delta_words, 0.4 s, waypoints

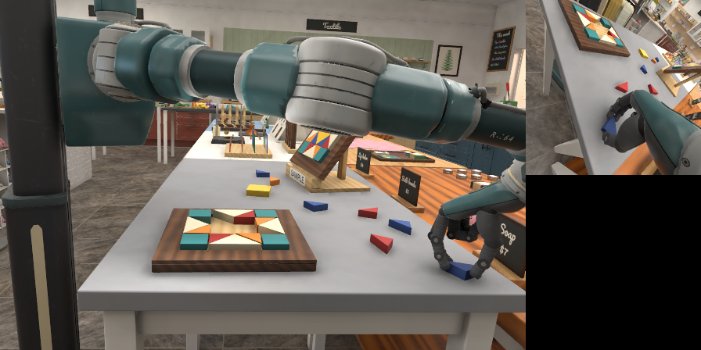R 311 242 526, 0 100 0, -69 0 72, 26, tips 15 23 124, 24 64 126, 6 65 126, -10 40 65, -21 39 59. Base. Camera 261, 1 22 98, 100 -5 0

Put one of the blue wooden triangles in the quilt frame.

R left 8 up 29 near 1 close 16t501511498i499497499m500496498r500500496l501501496
